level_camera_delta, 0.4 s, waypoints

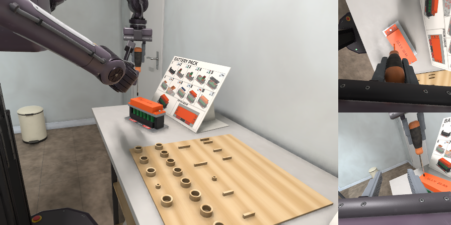R -173 138 795, -25 9 96, 94 26 22, 52. L -123 113 949, 0 100 0, 99 0 12, 29. Base. Camera 389, 2 34 94, 100 -5 0

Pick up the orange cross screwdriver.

R500499500500501499500 L495501513500435500471 B500500500
